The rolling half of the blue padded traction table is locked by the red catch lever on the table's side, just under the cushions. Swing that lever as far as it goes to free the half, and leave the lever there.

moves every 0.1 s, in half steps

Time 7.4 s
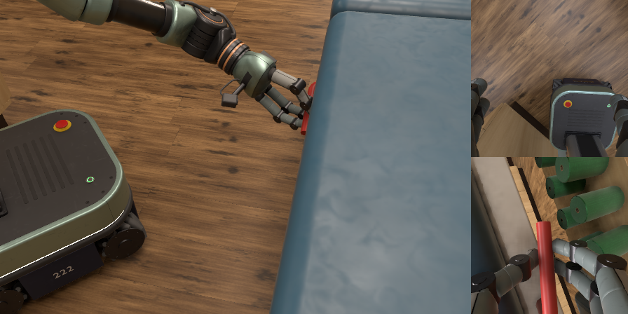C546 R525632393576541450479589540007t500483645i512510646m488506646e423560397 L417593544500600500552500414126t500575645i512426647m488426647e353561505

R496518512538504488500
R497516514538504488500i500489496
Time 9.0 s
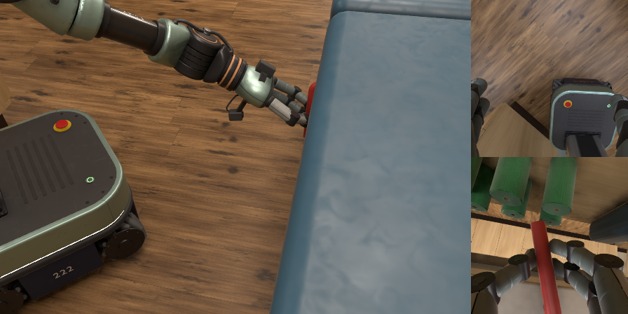C546 R527641404585551485506519598006t500482646i512507645m488504645e421560391 L417593543500600500552500414126t500575645i512426647m488426647e353561505

hold
Ri500495497m500495497
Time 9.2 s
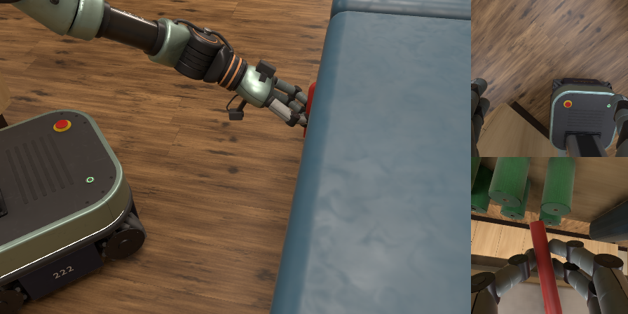C546 R528641404585551485506518598006t500482646i512506645m488503645e421560391 L417593543500600500552500414126t500575645i512426647m488426647e353561505

hold
Rt500510496i500498499m500498499
R494498516t500501500i500500501m500500501
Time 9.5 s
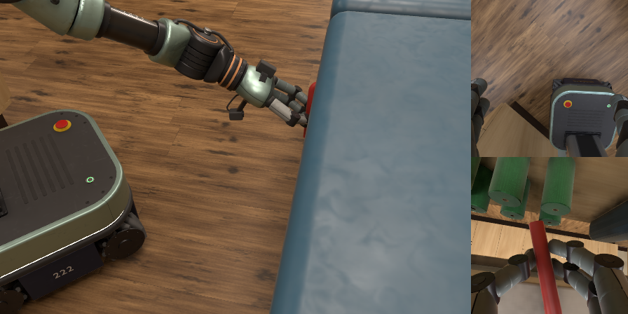C546 R528641404585551486506518598006t500481646i512506645m488503645e421560391 L417593543500600500552500414126t500575645i512426647m488426647e353561505

R489496515t500499500i500502501m500502501
R482492514t500499499i500504500m500504500
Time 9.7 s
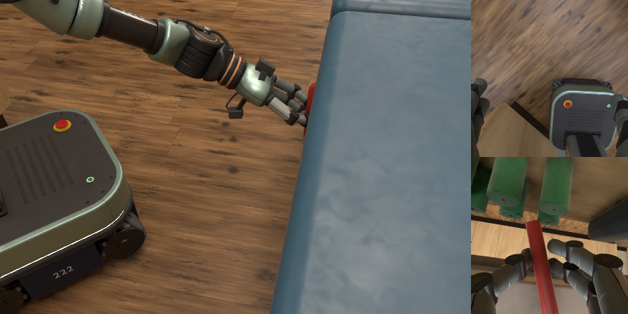C546 R527641405585551486506518598012t500475647i512506645m488504645e421560391 L417593544500600500552500414126t500575645i512426647m488426647e353561505

R468484511t500504499i500502500m500502500
R448472511t500505498i500503500m500503500
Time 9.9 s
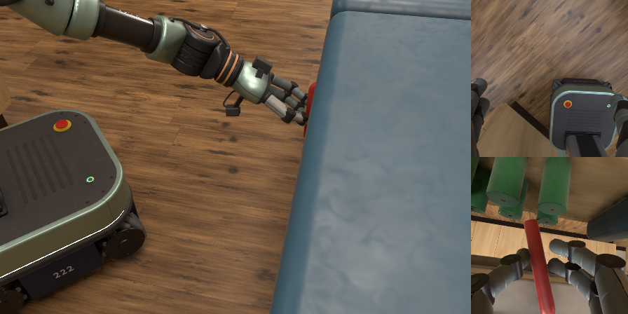C546 R525640406585551486505517598018t500472647i512508645m488506645e418561390 L417593544500600500552500414126t500575645i512426647m488426647e353561505

R432460513t500500498i500512501m500514501
R428452511499500498500t500487498i500521501m500523501
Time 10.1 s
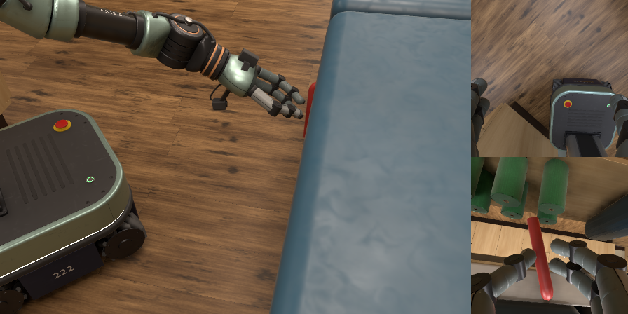C546 R518637408585551487505517598016t500477646i512511645m488508645e409562386 L417593544500600500552500414126t500575645i512426647m488426647e353561505

R432454509t500494499i500512501m500514501
R444462506t500490500i500514501m500516501 L498500501
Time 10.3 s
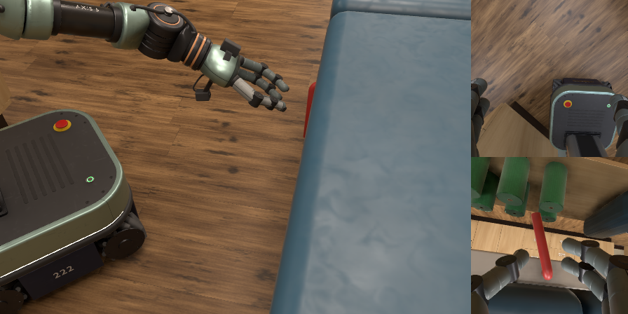C546 R511632409585551486505517598038t500468645i512524646m488523646e401562384 L417593543500600500552500414126t500575645i512426647m488426647e353561505

R459474506t500486500i500516500m500517500
R481486501t500478500i500524500m500524500
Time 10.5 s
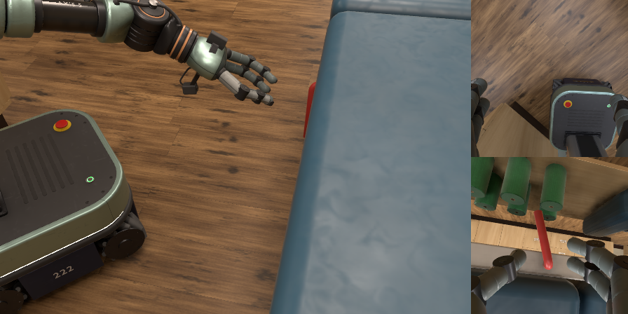C546 R507629409585551486505517598049t500463646i512530647m488529647e396562383 L417593544500600500552500414126t500575645i512426647m488426647e353561505

Ri500521500m500521500
Rt500492500 L499498498
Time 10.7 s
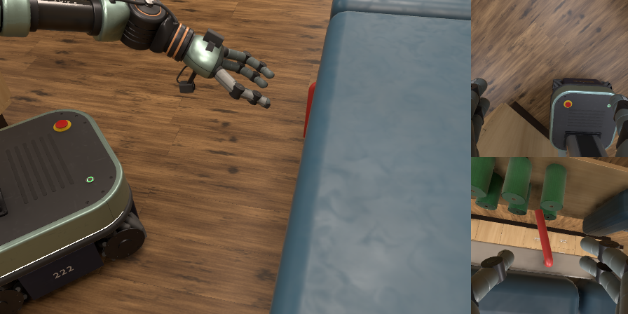C546 R506629409585551486505517598077t500450646i512544647m488544647e395561382 L417593544500600500552500414126t500575645i512426647m488426647e353561505

Rt500499500
hold
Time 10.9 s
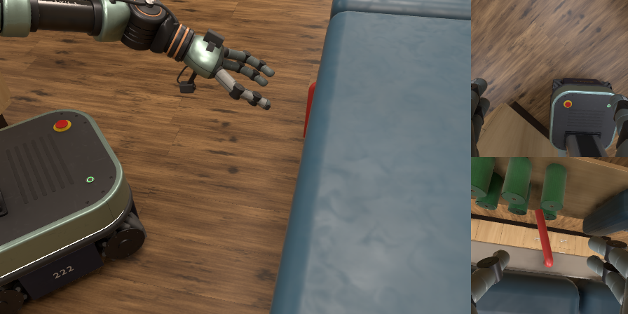C546 R506629409585551486505517598085t500448645i512550647m488550647e395561382 L417593543500600500552500414126t500575645i512426647m488426647e353561505

hold
hold
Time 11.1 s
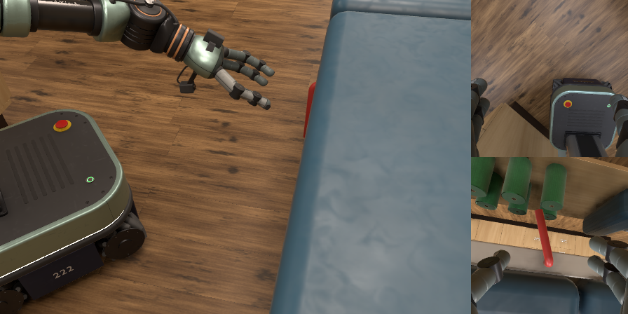C546 R506629409585551486505517598085t500448645i512550647m488550647e395561382 L417593543500600500552500414126t500575645i512426647m488426647e353561505

hold
hold
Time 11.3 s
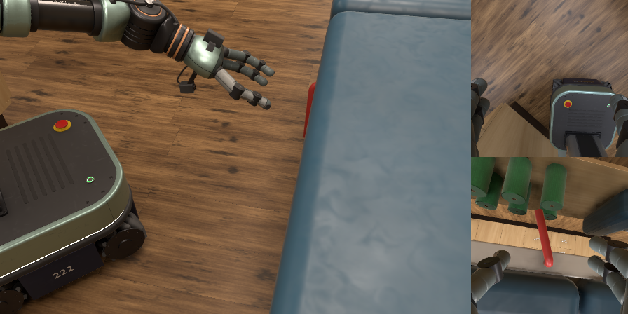C546 R506629409585551486505517598085t500448645i512550647m488550647e395561382 L417593543500600500552500414126t500575645i512426647m488426647e353561505

hold
hold
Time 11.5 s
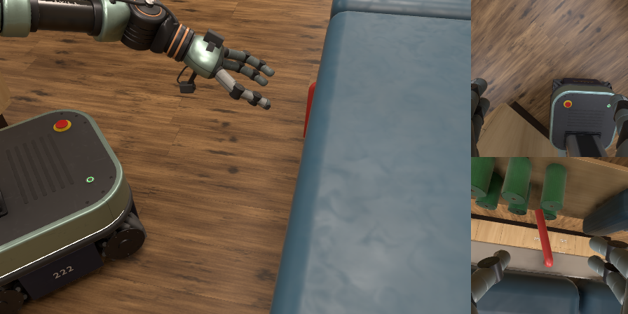C546 R506629409585551486505517598085t500448645i512550647m488550647e395561382 L417593543500600500552500414126t500575645i512426647m488426647e353561505

hold
hold
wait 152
done
